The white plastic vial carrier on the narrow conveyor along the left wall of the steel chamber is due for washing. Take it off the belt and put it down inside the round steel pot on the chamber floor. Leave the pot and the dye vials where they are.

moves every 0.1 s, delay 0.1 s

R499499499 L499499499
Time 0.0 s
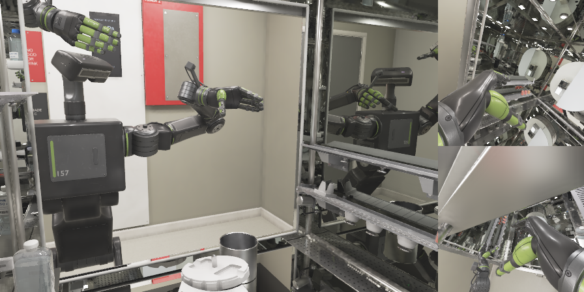C510 R431467460585532543539517410096t515488623i521606624m504606625r487607622l472604602e315480440 L514511479535543417408531477096t515512623i521394624m504394625r487393622l472396602e491530581

Lm500502500
Li498500500m500519499r500511501l500502501
Li496500500m500544485r500542494l502524507
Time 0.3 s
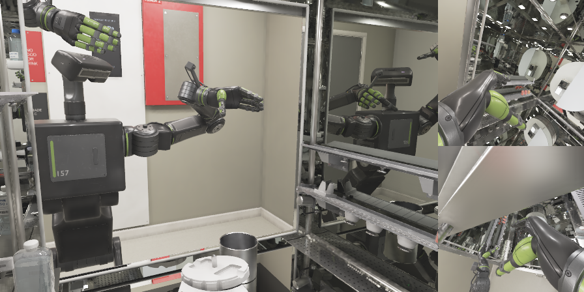C510 R431467460585532543539517410096t515488623i521606624m504606625r487607622l472604602e315480440 L514511479535543417408531477096t515512623i521394624m504395625r487393622l472396602e491530581

R498500500 Li495500500m502555462r502564467l506554496
Lm502542456r503552448l507561468
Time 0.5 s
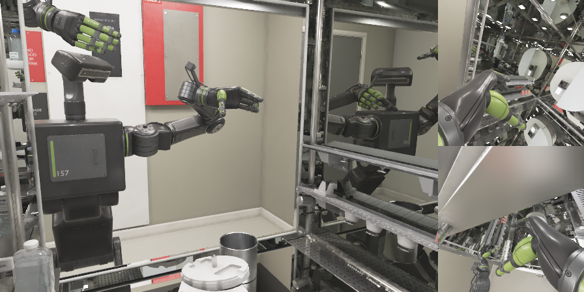C510 R431467460585532543539518410096t515488623i521606624m504606625r487607622l472604602e315480440 L514511479535543417408531477081t515512623i517394624m504438610r488436614l474422609e491530581

Li498500500m502518468r502524456l504538454
Ll502512463
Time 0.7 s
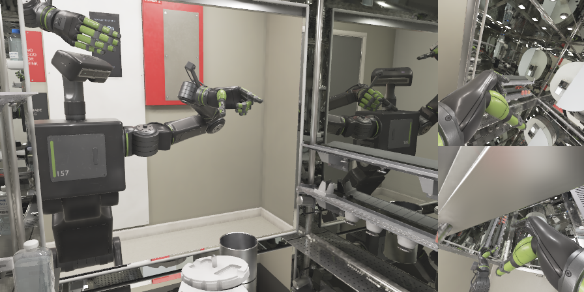C510 R431467460585532543539518410096t515488623i521606624m504606625r487607622l472604602e315480440 L514511479535543417408531477072t515512623i516396624m506455585r490460581l478458587e491530581

R499499499 Lm500501494r500500495l500500483
Lt500499500i500501500m500500496r500499495l501500494
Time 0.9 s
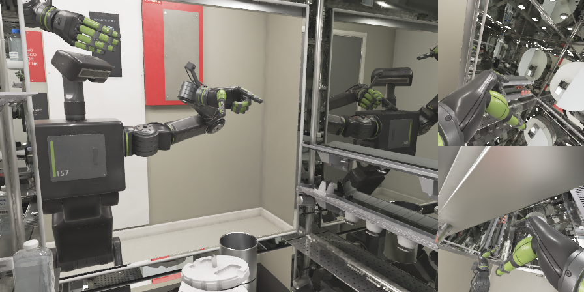C510 R431467460585532543539517410096t515488623i521606624m504606625r487607622l472604602e315480440 L514511479535543417408531477072t515512623i516395624m506456578r490460570l479461562e491530580

L503505500500497501500t500489501i500511501
L511513500501493502500t500486501i500512501
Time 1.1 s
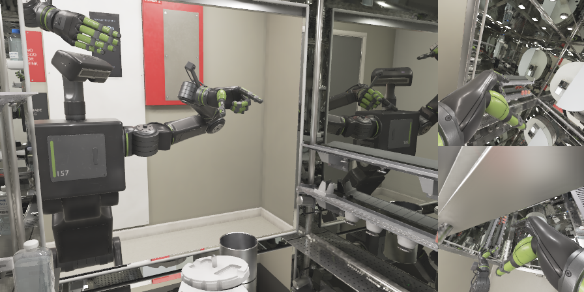C510 R431467460585532543539517410096t515488623i521606624m504606625r487607622l472604602e315480440 L514512479536543417408530476067t515509624i516399625m506456575r490460567l479461560e491529580

L518521499502489504500t500485501i500515501r500500499
L523527499502485505500t500487500i500514500
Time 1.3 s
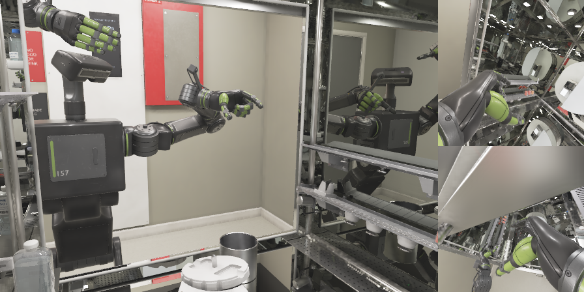C510 R431467460585532543539517410096t515488623i521606624m504606625r487607622l472604602e315480440 L519516480541545421409528469052t515499624i516408625m506456575r490459566l479461559e492529579

L525530499502484506500t500495500i500502500
L526531499502484506500t500487500i500512500m500500498r500500498l500500499
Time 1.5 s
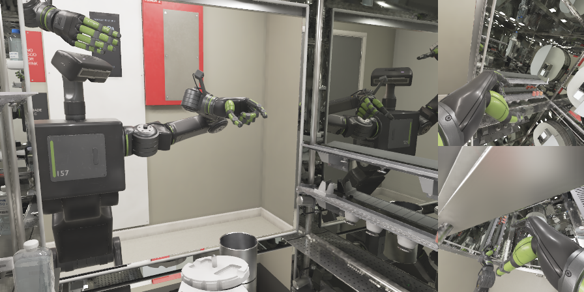C510 R431467460585532543539518410096t515488623i521606624m504606625r487607622l472604602e315480440 L525523480548548427412524459042t515492624i516415625m506456575r490460566l479461559e495529575

L525530499503484505500t500495500i500505500m500501500r500500499l500500501
L525531499503484505500i500505500r500501500l500500501
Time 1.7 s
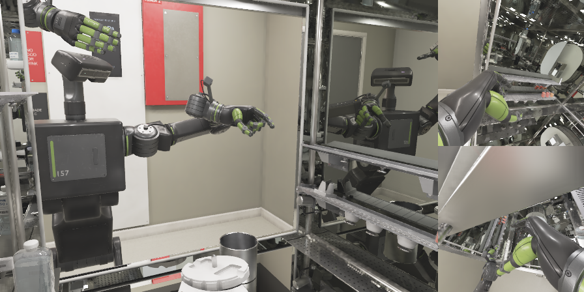C510 R431467460585532543539518410096t515488623i521606624m504606625r487607622l472604602e315480440 L531530480554552434417522449033t515487624i516420626m506456574r490460565l479461559e499531570

L526530499502483506500t500489499i500510499m500500499r500500499l500499500
L526529500502483506500t499500500i500499500m500499500r500500501l500499500
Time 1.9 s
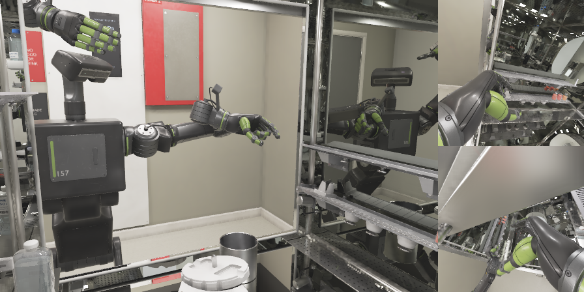C510 R431467460585532543539518410096t515488623i521606624m504606625r487607622l472604602e315480440 L537537480559555441423519439031t515485624i516422625m506457574r490460566l479461560e503535564

L526530500502484505500t500502500l501500500
L525530500502484505500i499494500m500500501r500500501
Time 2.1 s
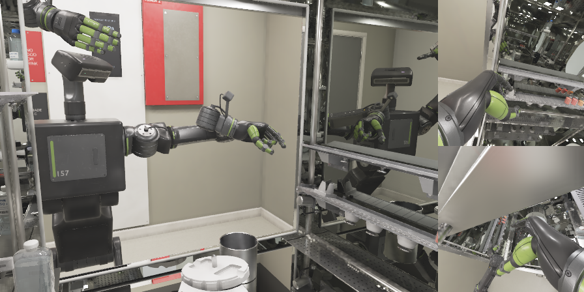C510 R431467460585532543539518410096t515488623i521606624m504606625r487607622l472604602e315480440 L543544480563559450430516431030t515484624i516422625m506456574r490460566l479460560e506540559

L522527500502485505500
L518521499502488504500
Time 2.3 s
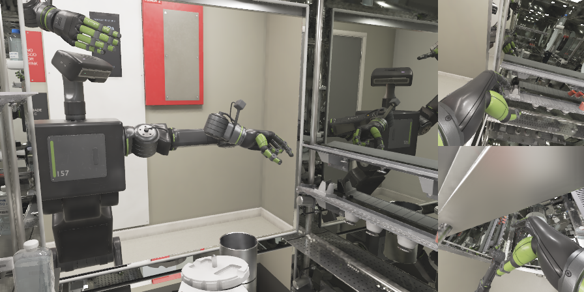C510 R431467460585532543539518410096t515488623i521606624m504606625r487607622l472604602e315480440 L549550480566562458437515423034t515487624i515420625m506456574r490460566l479461560e508545553

L515517499502490503500e505509484
Re500499500 L515517500502490503500e503499488
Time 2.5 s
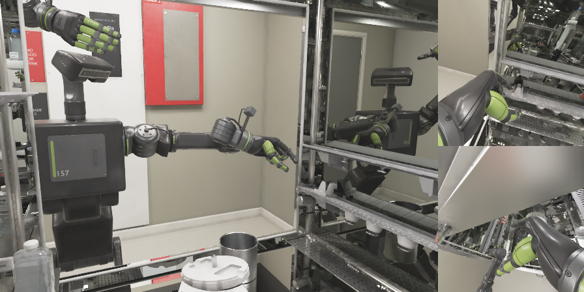C510 R431467460585532543539518410096t515488623i521606624m504606625r487607622l472604602e315480440 L553555480567565464443514419034t515487624i515420625m506456574r490460566l479461560e509547549

L516517501501490503500e504495489
L513515501501492503500e503497491
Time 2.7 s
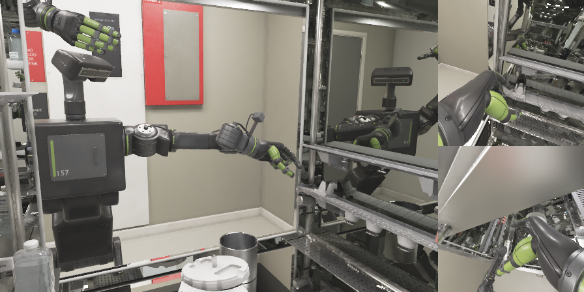C510 R431467460585532543539518410096t515488623i521606624m504606625r487607622l472604602e315479440 L556559480568567470449514415034t515487624i515420625m506456574r490460566l479461560e509546547

L506507501e502497495
L500501501500499500500
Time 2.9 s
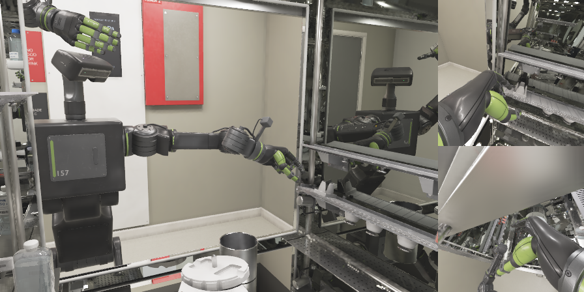C510 R431467460585532543539518410096t515488623i521606624m504606625r487607622l472604602e315479440 L558561481568568473452513413034t515487624i515420625m506456574r490460566l479461560e509546546

L498498501
hold
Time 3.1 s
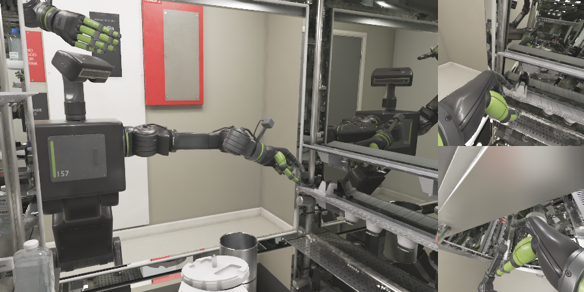C510 R431467460585532543539518410096t515488623i521606624m504606625r487607622l472604602e315480440 L558561481568568473452513413034t515487624i515420625m506456574r490460566l479461560e510546545

hold
Re501500499 L502500501499496501500e501494497
